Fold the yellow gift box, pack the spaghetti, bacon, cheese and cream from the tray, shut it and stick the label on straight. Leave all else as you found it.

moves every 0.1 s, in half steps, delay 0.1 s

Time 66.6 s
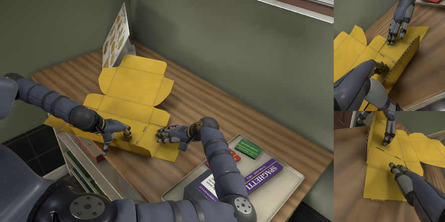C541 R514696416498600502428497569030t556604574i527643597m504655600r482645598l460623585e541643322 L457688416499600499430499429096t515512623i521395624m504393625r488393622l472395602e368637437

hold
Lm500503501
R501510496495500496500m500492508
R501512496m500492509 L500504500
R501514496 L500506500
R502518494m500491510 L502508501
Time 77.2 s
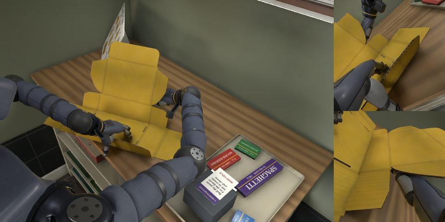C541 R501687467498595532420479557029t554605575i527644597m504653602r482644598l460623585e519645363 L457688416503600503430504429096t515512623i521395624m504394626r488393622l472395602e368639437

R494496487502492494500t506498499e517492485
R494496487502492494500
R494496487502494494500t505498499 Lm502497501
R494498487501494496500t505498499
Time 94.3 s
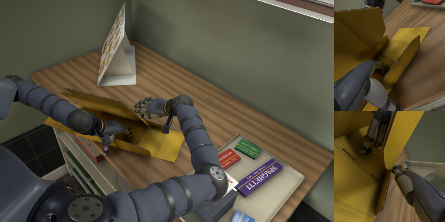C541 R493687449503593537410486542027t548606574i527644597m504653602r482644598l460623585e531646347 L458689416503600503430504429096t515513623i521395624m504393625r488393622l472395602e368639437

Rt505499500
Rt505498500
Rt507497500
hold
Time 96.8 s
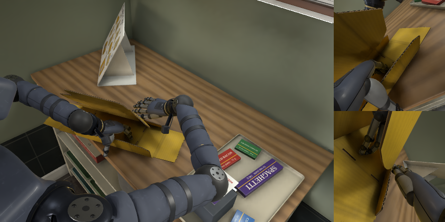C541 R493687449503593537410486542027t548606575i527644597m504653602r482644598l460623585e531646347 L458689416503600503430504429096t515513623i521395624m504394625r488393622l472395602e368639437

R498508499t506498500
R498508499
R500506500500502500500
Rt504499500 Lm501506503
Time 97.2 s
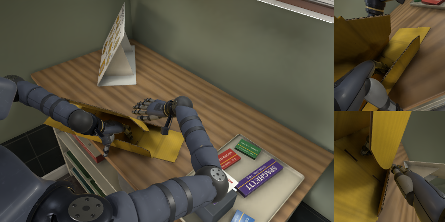C541 R493688448503593537410486542028t550605574i527644597m504653602r482644597l460623585e531647346 L458689416503600503430504429096t515513623i521395624m504394625r488393622l472395602e368639437

Rt503499500
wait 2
Rt502500500
hold
Rt501500500
Rt502499500
Rt503499500
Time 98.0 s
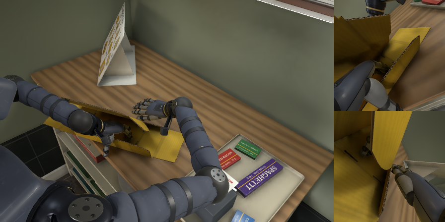C541 R493688448503593537411486543027t549606574i527644597m504653602r482644598l460623585e531647346 L458689416503600503430504429096t515513623i521395624m504393625r488393622l472395602e368639437

hold
R504502506t503499500
R504496510
R507490516
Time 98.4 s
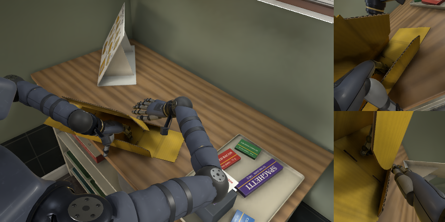C541 R493687448503593537411486543027t549606574i527644597m504653602r482644598l460623585e531647346 L458689416503600503430504429096t515513623i521395624m504393625r488393622l472395602e368639437

R509488521500502500500t502499501e497486512
R510488523502504501500
R510492523
R512494524501502503500
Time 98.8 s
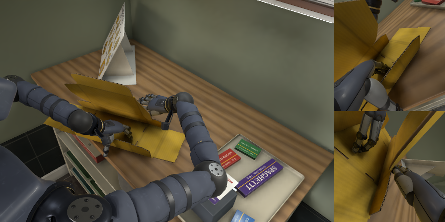C541 R494684452504593537412486545028t550605575i527644597m504653602r482644597l460623585e530645349 L458689416503600503430504429096t515513623i521395624m504393625r488393622l472395602e368639437

R513498522499504502500 Lm501507502
R514502523499504502500t501500499
R516504526499504504500
R516504526499504504500
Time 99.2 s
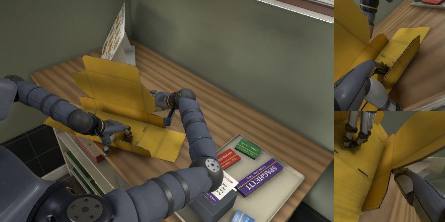C541 R497683457503593537413484547028t550605574i527644597m504653602r482644598l460623585e528644352 L458689416503600503430504429096t515513623i521395624m504394625r488393622l472395602e368639437

R516502524497504503500 Lm500507503
R521500517497504503500
R533500509495506502500t502500500
R549500500493508501500t503500500
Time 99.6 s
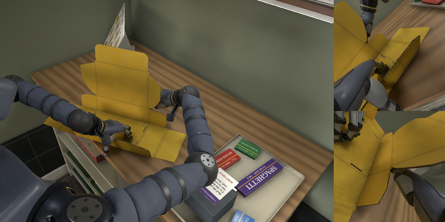C541 R501683460502594534415483550028t551605574i527644597m504653602r482644597l460623585e525644356 L458689416503600503430504429096t515513623i521395624m504393625r488393622l472395602e368639437

R565500494490508503500t503499500
R574500487490508504500t503499500e509482495
R577502481490510504500t501499500
R573500473488512502500
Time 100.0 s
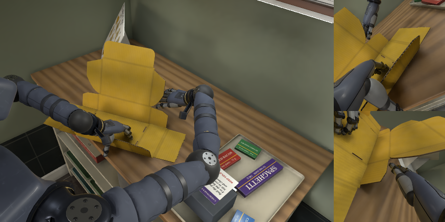C541 R514683457501596528419485556029t556604574i527644597m504653602r482644598l460623585e526641356 L458689416503600503430504429096t515513623i521395624m504393625r488393622l472395602e368639437

R567494467488516504500 Lm501507503
R562490458487520506500
R561488451487522506500
R554488451488520504500
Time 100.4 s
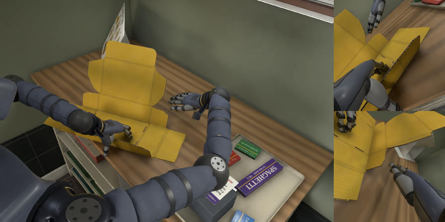C541 R529681448501598519427488568030t555604574i527644597m504653602r482644598l460623585e531639350 L458689416503600503430504429096t515513623i521395624m504393625r488393622l472395602e368639437

R545486458490518504500
R533490472492512503500e516484472
R515498489
R504502501
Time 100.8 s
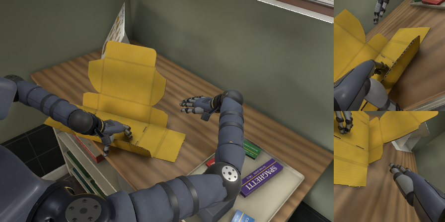C541 R537678439501599513436491576030t556604574i527644597m504653602r482644598l460623585e536637342 L458689416503600503430504429096t515513623i521395624m504393625r488393622l472395602e368639437

hold
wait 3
R503504503
hold
R503506503
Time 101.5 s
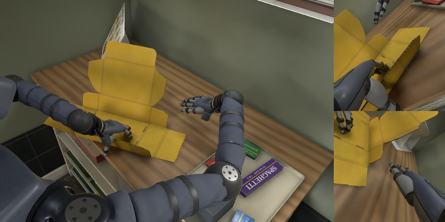C541 R537678439501599513436491576030t556604574i527644597m504653602r482644598l460623585e536636342 L458689416503600503430504429096t515513623i521395624m504394625r488393622l472395602e368639437

hold
hold
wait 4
L498514499t500499501m500508503r500501500
L498500499t500498501i500502501m500510503r500502500l500501501
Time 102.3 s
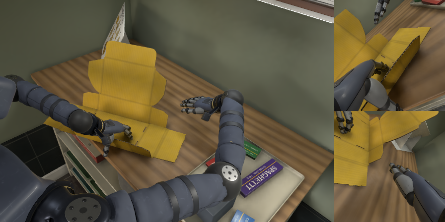C541 R537678439501599513436491576030t556604574i527644597m504653602r482644598l460623585e536636342 L458689416503600503430504429096t515513623i521395624m504393625r488393622l472395602e368639437

L499482502m500511502
L499462504493498506500t500497501i500503501m500508500r500503500l500502501
L500444504t500494502i500505502m500496499
L501438503497498501500t500488503i500509502m500495499r500504500l500503501e504460506
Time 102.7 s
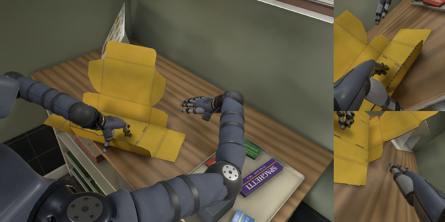C541 R537678440501599512436491576030t556604574i527644597m504653602r482644598l460623585e536636342 L457683416499600500431499428095t515510624i521397625m504402627r488396622l472397603e369636438

R500500500 L500436504t500498500i500502500m500499498r500502500l500500501
L499438504500498500500t500496501i500499500m500500499r500503500l500502501
L499444504500498500500t500503499i500493498m500500499
L499452502t500501499i500496498m500502500r500502500l500502502
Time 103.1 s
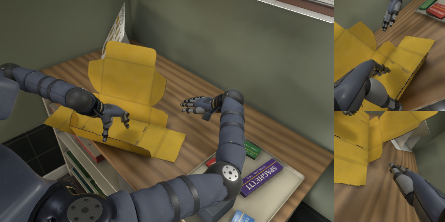C541 R537678440501599512436491576030t556604574i527644597m504653602r482644598l460623585e536637342 L457669417499600499432499427087t515503625i521403627m504399626r488400622l472399604e369628438

L499460502i500500499m500503500
L500470500500498500500t500496500i500501500m500502500
L500486500t500501500i500499500
L500496500t500501500i500501500m500501500
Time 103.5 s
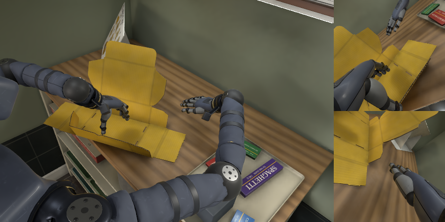C541 R537678440501599512436491576030t556604574i527644597m504653602r482644598l460623585e536637342 L457661417499600499432499426086t515502625i521401626m504401625r488401622l472403606e370624438

Li500501500
hold
R498500499 L497502503i500499500r500501500l500499500
R490496492498500499500 L484502513t500496501i500501500m500501500
R481492484496498499500 L467502523503500499500t500498500i500502500m500502500r500502500l500501500
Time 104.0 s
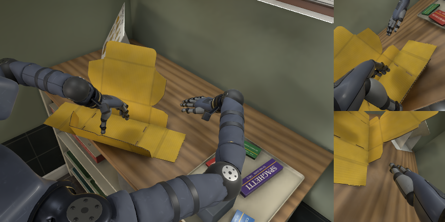C541 R537678440501599512436491576030t556604574i527644597m504653602r482644597l460623585e536637342 L457661417499600499432499426087t515504625i521402626m504402625r488401622l472403606e370623439

R471490480496496499500 L453500531505500498500t500496501m500501500r500502500e439498501
R467490476496496499500 L446498539506498496500t500488501i500506501m500504500r500503500l500502501e425498500
R464490472496496499500 L442500548504498495500t500501500i500499500m500501500e416504494
R459490468496496500500 L440502553506498496500t500493500i500504500m500503500r500504500l500503501e409510489
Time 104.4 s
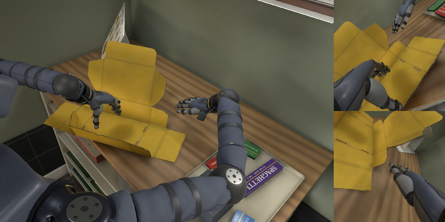C541 R532676436502599510434494575030t556604574i527644597m504653602r482644597l460623585e538635337 L448661424501600502433502426079t515499626i521405626m504404625r488404622l473404606e357623439

R455486467494496500500 L434500557507498494500t500505498i500499499m500503500r500502500l500499500e404506481
R451488465494494500500 L429502558507498494500t500502499i500502499m500505500r500504500l500503501
R448490464494494500500 L426502561507498494500t500501499i500503500
R448490462492494499500 L429500564507498492500t500493501r500504500l500505502
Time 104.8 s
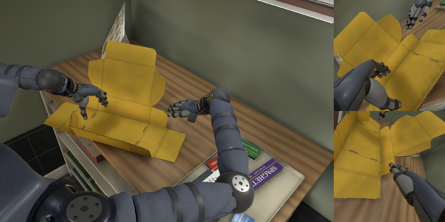C541 R522674428502600506431497573030t556604574i527644597m504653602r482644598l460623585e540634332 L434661437505600507434508425076t515498625i521407625m504408625r488407622l473405607e337625435

R448490464493494497500 L431498565509498493500t501479500i500510501m500505500
R448490468494494498500 L433498566509498495500t500498500i500503500m500504500r500504500l500503501
R447490470494494500500 L437500565509498495500t500502499i500502499
R449492471494494500500 L440504562507498492500t499502499i500501499m500503500r500503500l500503500
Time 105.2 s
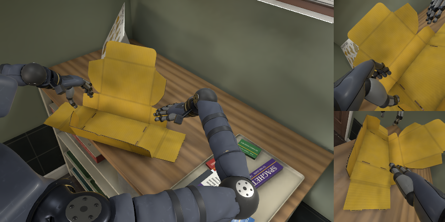C541 R511672420504600502428502570030t556604574i527644597m504653602r482644598l460623585e542632328 L419661451510599513436516425056t516485625i521415626m504413625r488411622l473410609e317626426

R452492474494494500500 L447504556507498492500t500501500i500501500m500501500
R455492478494494498500e500488504 L454504550507498494500t500497500i500502500m500502500r500502500l500502500
R457492483494496498500e499488508 L462502545507500494500t500501500
R461496489496496499500e497492512 L472504543507500494500t500501500i500499500m499500500r500502500l500501500
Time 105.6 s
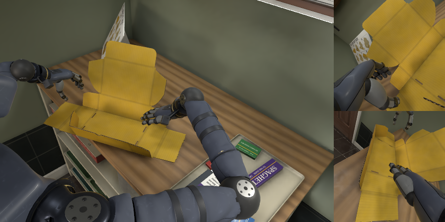C541 R500670415505600497425506566030t556604574i527644597m504653602r482644598l460623585e542631328 L407662464515597518438523425059t515490625i521415625m504415625r488414622l473413609e307627417

R465496495496496499500 L480512539509500495500t500496500i500502500m500502500
R468498500 L487522538507500494500t500501500i500501500m500501500r500502500l500501500
R472504506498498499500 L491536537507500494500t500496500i500504500m500502500
R475508507498498499500 L492546536507498494500t500501500i500501500m500501500l500501500
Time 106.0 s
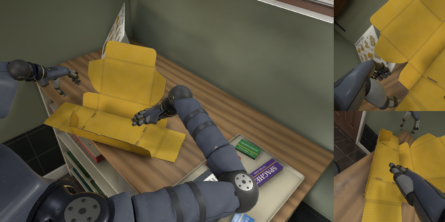C541 R492669413507600495424509564030t556604574i527644597m504653602r482644598l460623585e541630331 L403664473519595523438530427056t515488625i521417625m504417626r488416622l473414609e303628414

R475514509496498499500 L495552535507498494500t500496500i500502500m500501500
R474518511499498497500 L498550532506500496500t500501500i500499500
R474524511499498497500 L498544525505500498500e508508507
R474528511 L500532517503500497500
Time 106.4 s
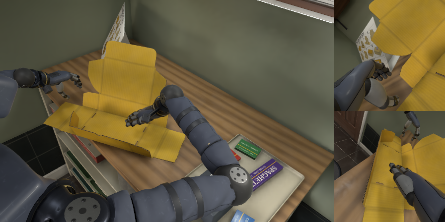C541 R487672415508599493423511563030t556604574i527644597m504653602r482644598l460623585e539631336 L402675481522594527440535428053t515486625i521418625m504418626r488417622l473415609e304631415

R474530511498498499500 L506518507
R475530509 L513512501
R475532509499498497500e490506520 L521506496i500501500
R477532510 L527504492
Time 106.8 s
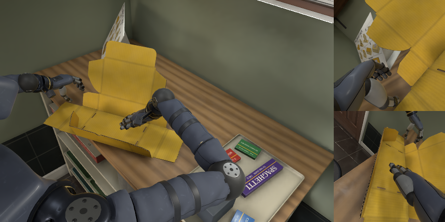C541 R481678417509599492422512562030t556604574i527644597m504653602r482644598l460623585e537634341 L403680483524593529440537429055t515488625i521417625m504418626r488417622l473415609e306632416

R479530509 L530506489
R483528506 L530506489
R485524505 L527502487
R488520504501498498500 L522500489
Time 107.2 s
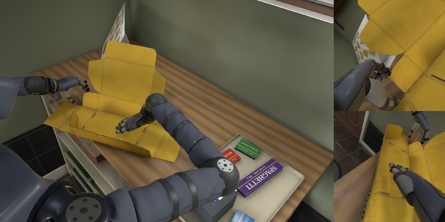C541 R476685419510599491422513561030t556604574i527644597m504653602r482644598l460623585e535636344 L409681481524593529440537429055t515488625i521418625m504418626r488417622l473415609e310635419

R493512501 L511500494
R497504501500500500500 L503500497
hold
hold
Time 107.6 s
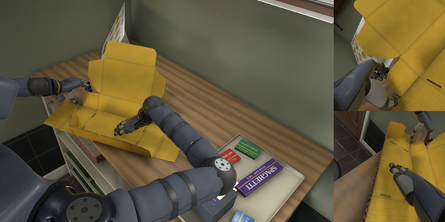C541 R475688420511599492422514561030t556604574i527644597m504653602r482644598l460623585e534637346 L412681480524593529441537429055t515488625i521418625m504418626r488417622l473415609e311636420

hold
hold
R501498498
R500496496 L500500500
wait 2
